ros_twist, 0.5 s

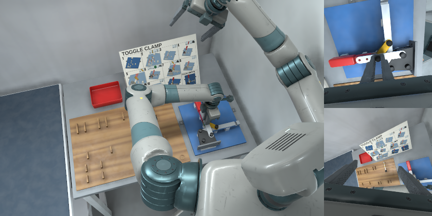R 683 221 557, 23 43 -87, -2 -89 -45, 128. L 561 83 76, 0 0 -100, -92 -38 0, 17. Camera -100 211 1292, 50 8 -86, 13 -99 -1

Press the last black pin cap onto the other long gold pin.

right_twist: {linear: {x: -0.001, y: 0.000, z: 0.000}, angular: {x: 0.00, y: 0.00, z: 0.00}}
right_gripper: {position: 0.128}
left_twist: {linear: {x: -0.001, y: 0.000, z: -0.003}, angular: {x: -0.01, y: -0.01, z: 0.00}}
left_gripper: {position: 0.032}
